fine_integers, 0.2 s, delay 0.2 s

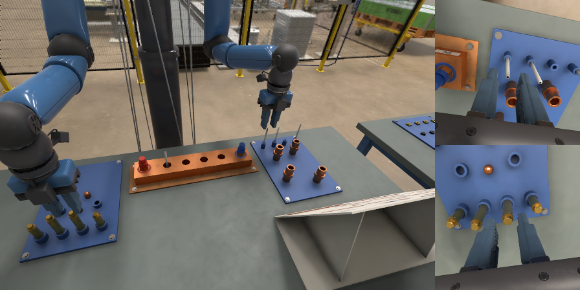R 569 -247 104, 0 0 -100, -1 100 0, 28. L 362 336 112, 0 0 -100, -1 100 0, 26. Base. Camera 912 -15 539, -72 22 -65, 25 97 5
56947,-24686,10361,183,-31401,-49,2766,36241,33576,11215,-206,31399,-15,2594,0,0,0

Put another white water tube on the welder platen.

56961,-24685,10358,180,-31396,-61,2766,36295,33560,9713,-212,31421,12,2594,2,-7,-1
